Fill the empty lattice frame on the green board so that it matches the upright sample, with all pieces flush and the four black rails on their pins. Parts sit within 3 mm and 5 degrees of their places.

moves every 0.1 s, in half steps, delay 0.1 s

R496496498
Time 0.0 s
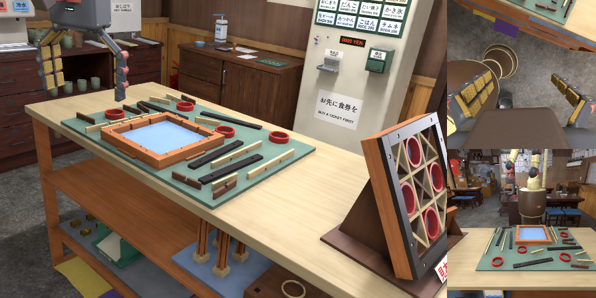C525 R443556419500600500594500467132e378406413

B502500497
R498498499 B508499491
B516499482
B525498473
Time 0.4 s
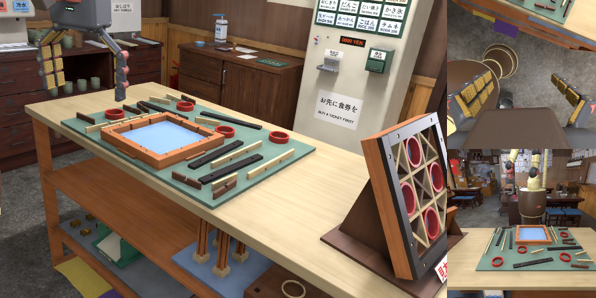C525 R445556419500600500594500465132e380406415

B532497464
B537496458
B541496453
B545495450
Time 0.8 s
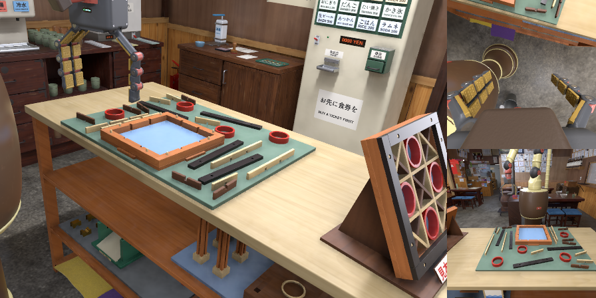C525 R453556422500600500589500454132e387406425

B546495449
B545495450
B542495453
B538496458
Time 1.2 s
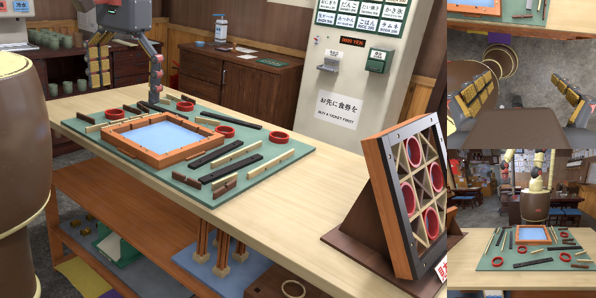C525 R464556423500600500580500441132e398406435

B532497464
B525498472
B517499481
B509499490
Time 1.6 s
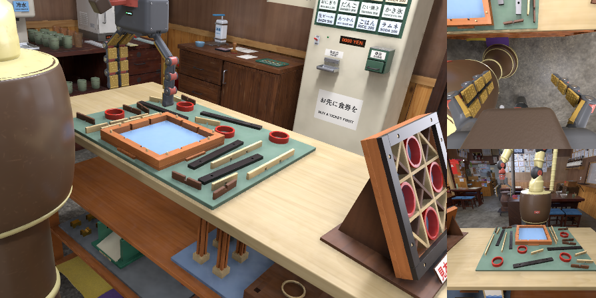C525 R469556423500600500576500435132e405406441

hold
hold
hold
hold
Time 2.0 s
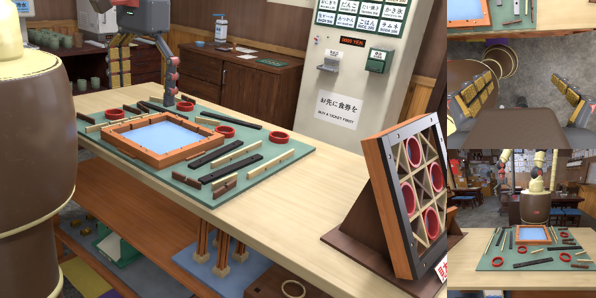C525 R469556422500600500576500435132e406406441

hold
R498496502
Re494504502
Re488510504
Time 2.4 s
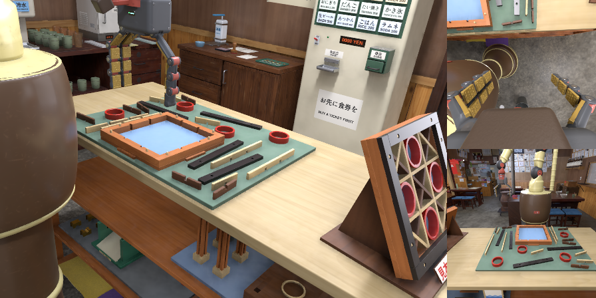C525 R469556423500600500576500435132e406406441

R496496498e484516506
Re480518505
Re478522507
Re476524507
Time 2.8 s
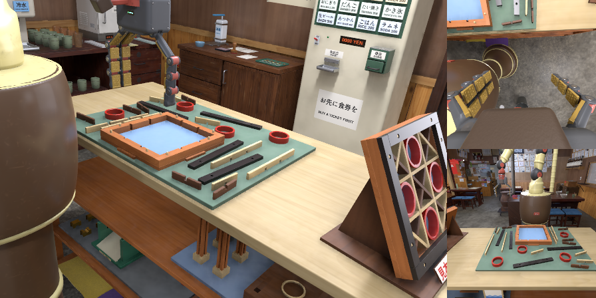C525 R469556423500600500576500435132e401410443

Re476526507
Re476526507
Re478526507
Re480524507
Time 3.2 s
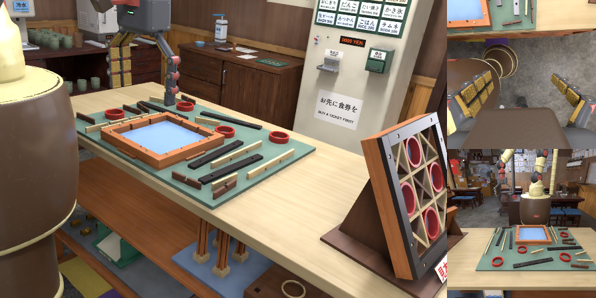C525 R469556423500600500576500435132e396415444

Re482522506
Re486522506
Re486520506
R498498500e486520506
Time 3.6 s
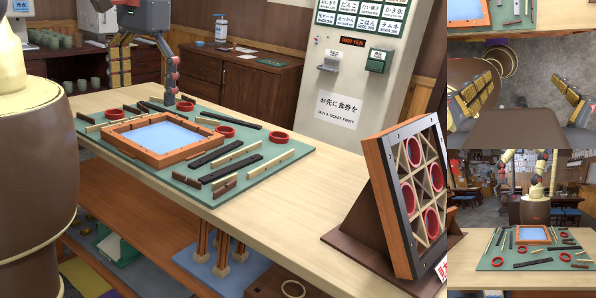C525 R469556423500600500576500435132e392420445

Re486520506
Re488520504
Re488518504
Re490518504
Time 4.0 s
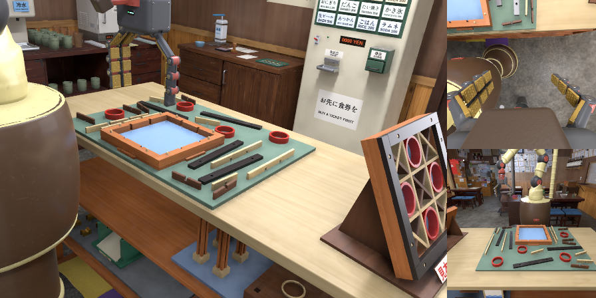C525 R469556423500600500576500435132e389424446

Re492516504
hold
hold
hold
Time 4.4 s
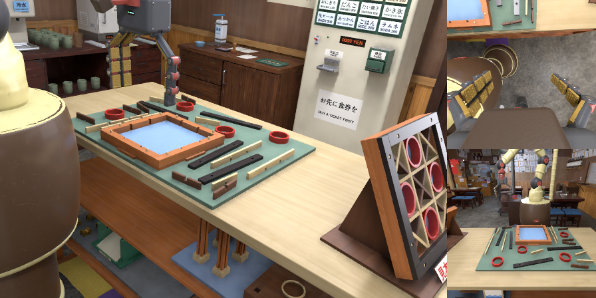C525 R469556423500600500576500435132e388426446

R496500500
R498500500500500500460
R508496496500496500460
R522492491500492500460
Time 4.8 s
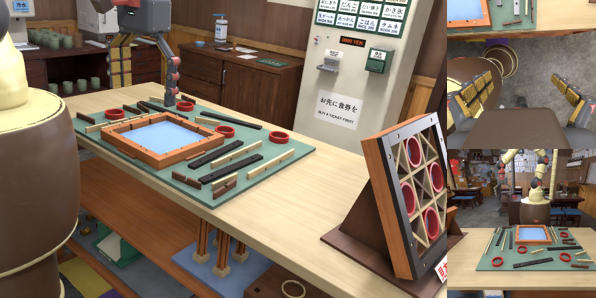C525 R470556422500600500577500436132e389426446

R543490481500486500500
R565488474500478500460
R583484468500472498460
R593480465500470498460
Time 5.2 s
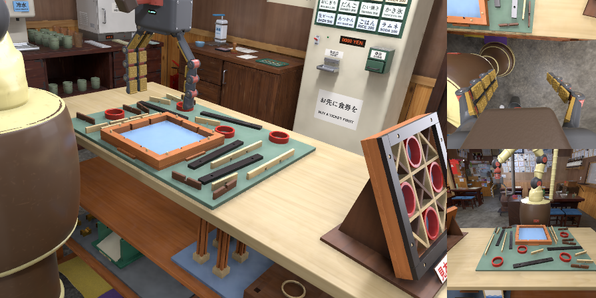C525 R483554418500600500585500447108e400427443

R597480461500468498460
R599480461500466498460
R599482463500466498460
R599480463500468498460
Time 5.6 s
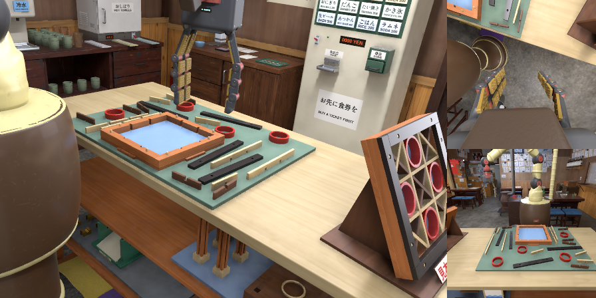C525 R504550410499600500595501469071e417431437

R597480463498468498460
R599482463498466496460
R599484463500466496500
R599482463500466498500
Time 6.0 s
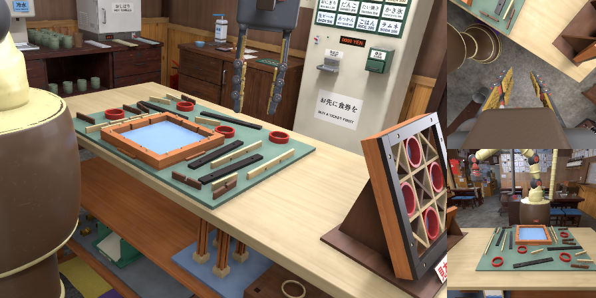C525 R526547403499600500600501493035e433438432

R599484463500466498500
R599486463500466498500
R593488465500468498500
R587488466498472496500
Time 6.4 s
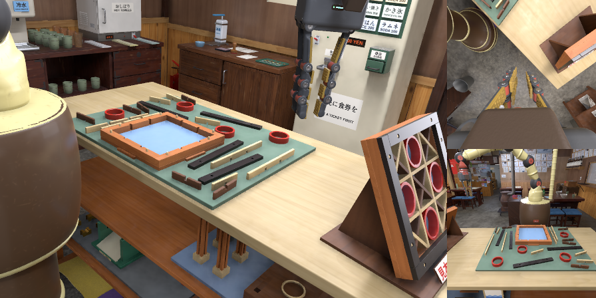C525 R549544394499600501598501520022e450450426

R573492472498476496500
R557492478500480498500
R538494485500486498500
R526496489500490496500
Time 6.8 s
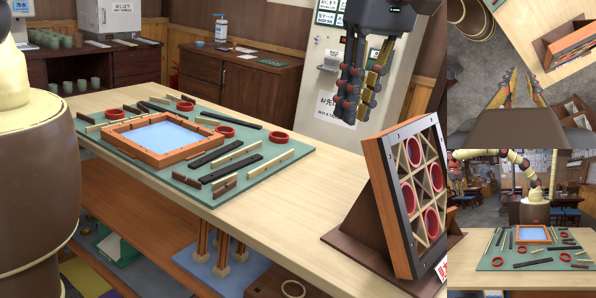C525 R560543390499600500595501532022e461461422

R512496494
hold
hold
hold
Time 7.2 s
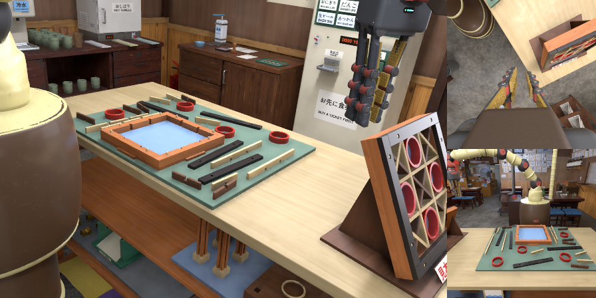C525 R562543390500600500594500534022e462462422

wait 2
R496496500
R494494500
hold
R494494500
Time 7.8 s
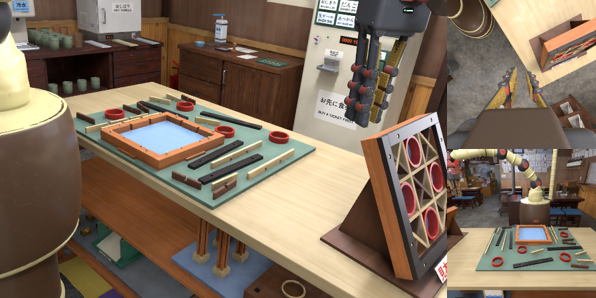C525 R562543389500600500594500534022e462462422

hold
hold
R486496512500502500492
R471496527500504500500
R453494545500508500500
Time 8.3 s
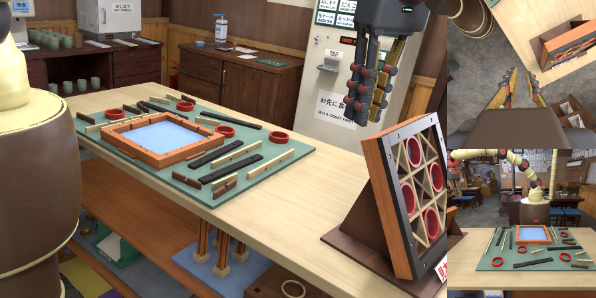C525 R561543391500600500594500533022e460459423

R438494558500512500500
R428496570500514500500
R424498576500516502500
R422500578500516502500
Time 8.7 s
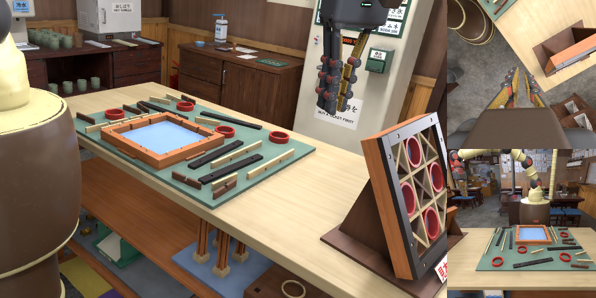C525 R548543404501600500597499525014e447447431

R422502578500516502500
R422502578502518500500
R422502578502518500500
R422502578502516502500
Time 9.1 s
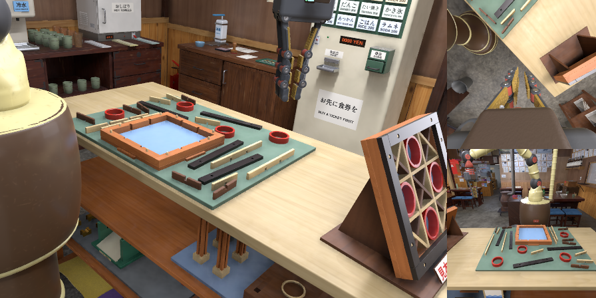C525 R532544420501600500599499512014e433437439

R420506580500516502500
R422506578500516502500
R422508578502516502500
R422508578502516502500
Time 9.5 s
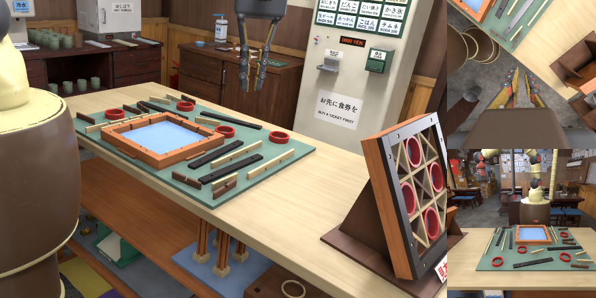C525 R516546436501600499600499501014e420431446

R422512578502516502500
R422512578502516500500
R422514578502516502500
R424514578502516502500
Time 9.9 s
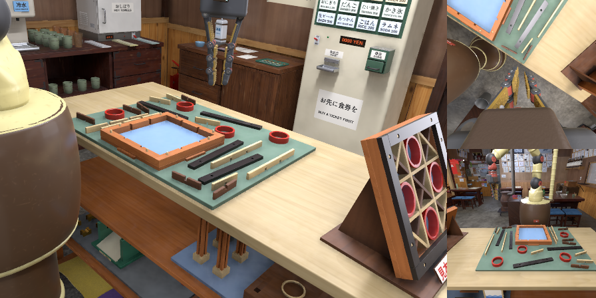C525 R500550452501600499599499489014e408428450

R424518578502516502500
R424520576502516500500
R422522576502516500500
R424522576502516502500
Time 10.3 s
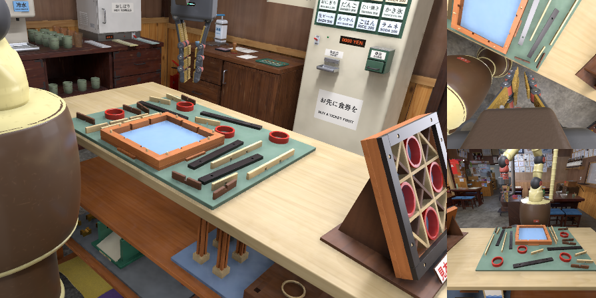C525 R485554468501600499597499477014e398427453

R424526576502516502500
R426528576502516502500
R426530576502516500500
R426532574502516500500
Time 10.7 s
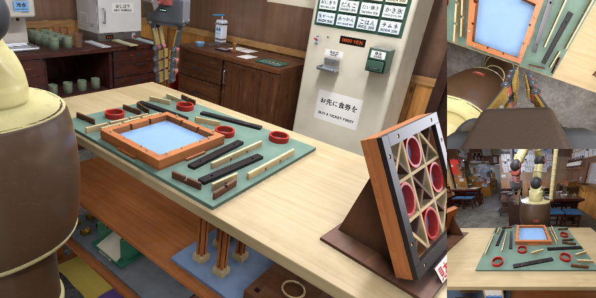C525 R469561484500600499594499466014e392427455

R428534574502516500500
R430538572502514502500
R430542572502514502500
R432546572504514502500
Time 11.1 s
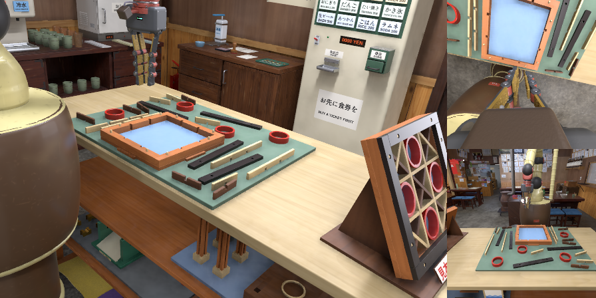C525 R454569499501600498590498456014e391428458

R432548570504514502500
R432550566504514502500
R434552566504514500500
R436558564502514502500
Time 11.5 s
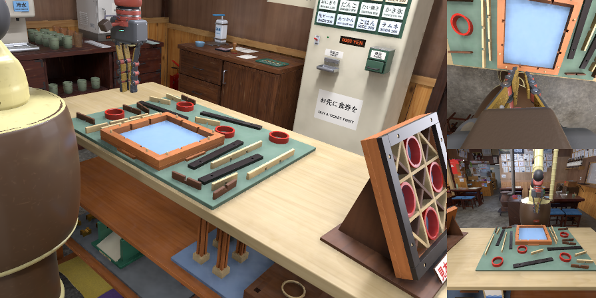C525 R439579514501600499585499447014e394431466

R438562564502514502500
R440566562504514502500
R442566560504512502500
R447566555504512502500
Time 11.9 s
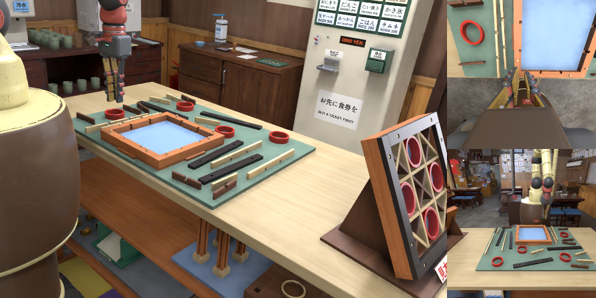C525 R426593527501600499579499438014e397437481

R453566549502510500500
R461558541502508500500
R469548531504506502500
R479534521504504502500
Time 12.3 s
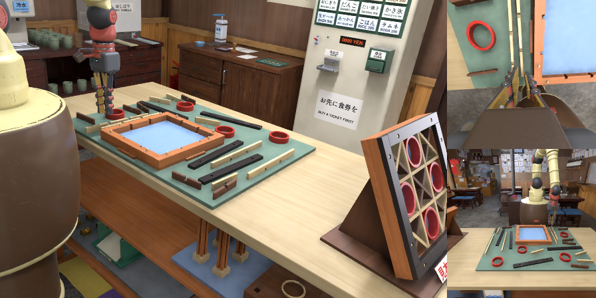C525 R417606537501600498574498433014e398445494

R488524514
R494512508502502500500
hold
hold
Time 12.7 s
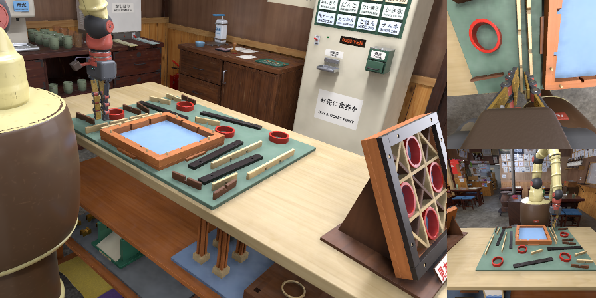C525 R414611540501600499573499431014e398448498

hold
hold
hold
hold
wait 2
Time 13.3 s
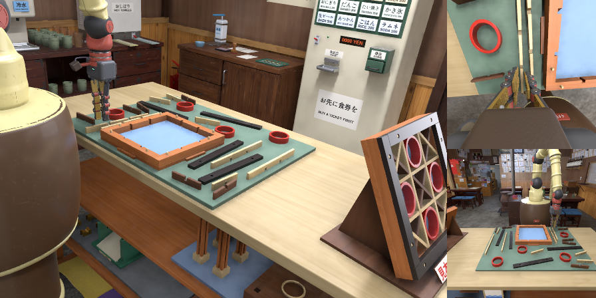C525 R414611540500600500573499431014e398448498

R504496496
hold
hold
hold
R498502498
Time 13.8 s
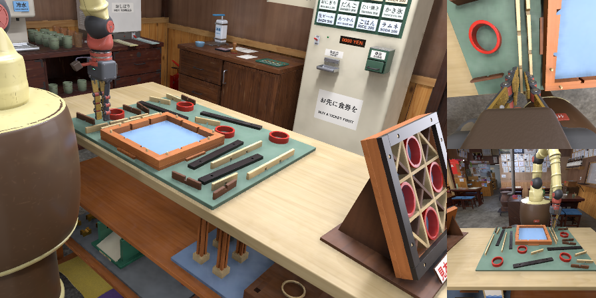C525 R415611540500600500573500431014e398448498

R498508496502500500500
R498514496
R498520496
R500520498
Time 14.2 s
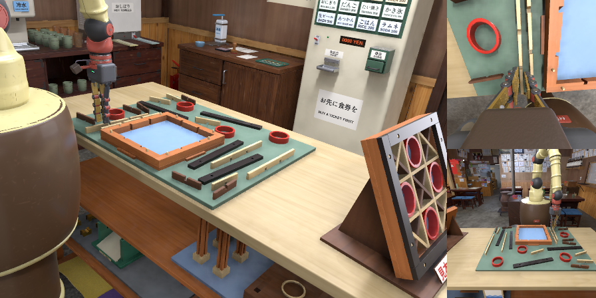C525 R414614540500600500573500431014e399450500

R500516496
R500510498
R500506498
R500500498
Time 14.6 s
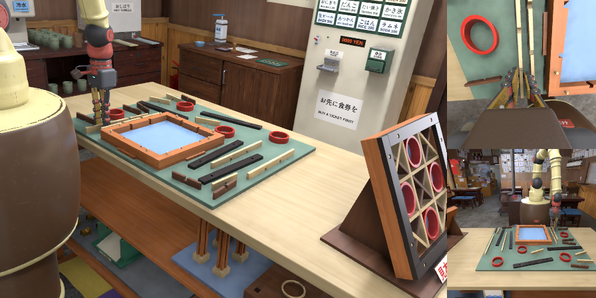C525 R414618540500600500573500431014e400452502

hold
R500496496500500500486
hold
hold
hold
